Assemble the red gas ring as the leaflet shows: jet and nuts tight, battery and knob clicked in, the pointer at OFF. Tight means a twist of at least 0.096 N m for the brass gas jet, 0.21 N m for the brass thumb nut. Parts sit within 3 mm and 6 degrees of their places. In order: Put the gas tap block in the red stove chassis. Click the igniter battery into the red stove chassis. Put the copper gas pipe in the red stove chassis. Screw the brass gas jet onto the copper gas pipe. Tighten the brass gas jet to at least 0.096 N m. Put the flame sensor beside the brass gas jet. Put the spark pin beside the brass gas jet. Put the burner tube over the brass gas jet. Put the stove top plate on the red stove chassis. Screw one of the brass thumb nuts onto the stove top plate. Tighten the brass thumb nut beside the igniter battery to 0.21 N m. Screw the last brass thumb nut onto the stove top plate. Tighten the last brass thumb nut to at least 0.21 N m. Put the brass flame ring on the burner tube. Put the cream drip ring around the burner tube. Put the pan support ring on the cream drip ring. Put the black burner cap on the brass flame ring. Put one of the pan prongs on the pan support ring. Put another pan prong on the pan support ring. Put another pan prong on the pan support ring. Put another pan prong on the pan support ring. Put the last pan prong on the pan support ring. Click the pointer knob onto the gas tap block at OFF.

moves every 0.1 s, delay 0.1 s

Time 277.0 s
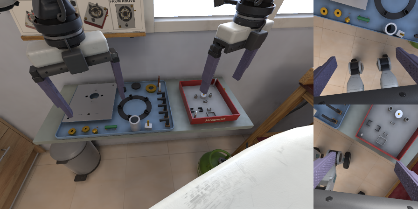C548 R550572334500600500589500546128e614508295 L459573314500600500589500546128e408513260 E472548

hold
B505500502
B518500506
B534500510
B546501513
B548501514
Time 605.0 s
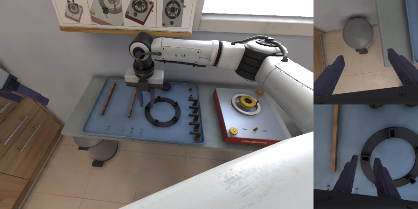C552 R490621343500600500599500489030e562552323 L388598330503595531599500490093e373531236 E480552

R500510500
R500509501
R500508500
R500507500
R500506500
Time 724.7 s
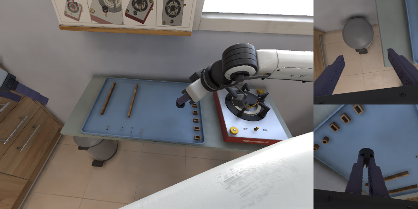C552 R525605335469589534426500433011e619542295 L388597330503595531599500490093e373531236 E480552

R536492482500485500500
R536492481500485500500
R536492481499484500500
R536493481499484499500
R537494482500485499500
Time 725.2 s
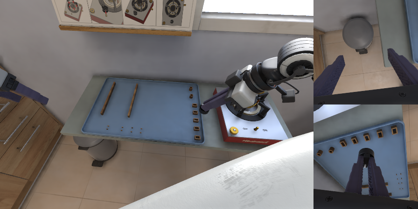C552 R545601325461589523448499415011e633533266 L388597330503595531599500490093e373531236 E480552

R537497485500486500500
R537501489500488500500e502497468
R537504491500489500500
R537505490500489499500
R537505489500489499500
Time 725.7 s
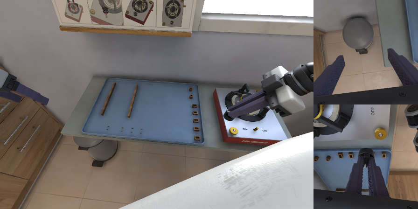C552 R566600317456589513470499405011e635530245 L388598330503595531599500490093e373531236 E480552

R537504490500490499500
R538504490499490499500e499502487
R535504490499490499500
R524505493
R514507497500498499500
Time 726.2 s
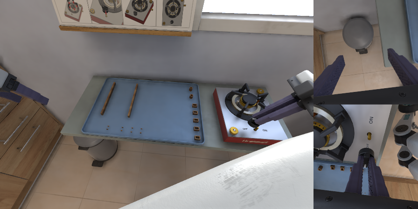C552 R586602311455589504489499401011e635529237 L388598330503595531599500490093e373531236 E480552

R509508499
R507508499
R504505500
hold
R500500500
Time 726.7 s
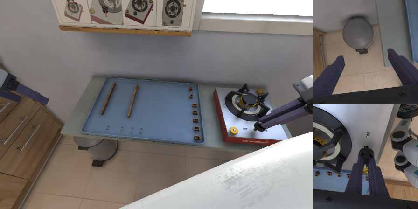C552 R591606310455589503491499400011e635529236 L388598330503595531599500490093e373531236 E480552

hold
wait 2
R499501500
hold
R499501500
hold
